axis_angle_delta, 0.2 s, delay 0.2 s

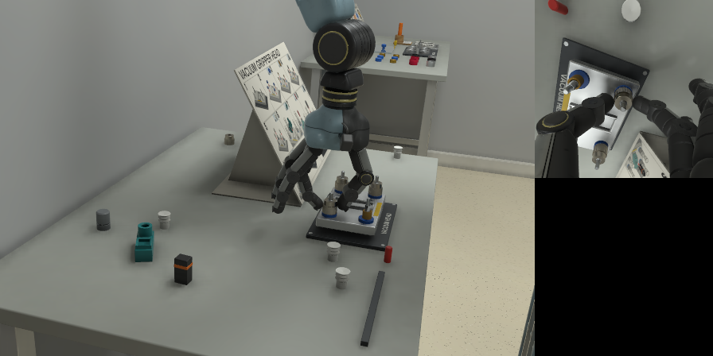R 350 153 65, 1 -1 -100, 90 43 0, 25, tips 0 -26 176, 30 95 176, 0 22 178, -30 95 176. Base. Camera 49 1141 488, 37 -86 -35, -91 -41 5

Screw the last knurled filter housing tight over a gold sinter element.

position: 0.1 0.0 3.3; gripper: 4.3; thumb: 0.0 -0.9 0.0; index: 0.0 2.4 -1.4; middle: 0.0 1.0 0.0; ring: 0.0 2.4 -1.4
base: 0.0 0.0 0.0
